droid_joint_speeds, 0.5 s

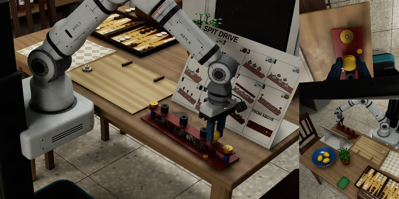R joints 70 36 91 0 53 24, 263 -547 72, 0 0 -100, -100 7 0, 33. Torso joints 380. Base. Camera -783 -1266 920, 63 60 -50, 70 -71 3

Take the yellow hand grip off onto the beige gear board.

[0.00, -0.10, -0.07, 0.00, 0.17, 0.00, 0.79, 0.000, 0.000, 0.000, 0.000]
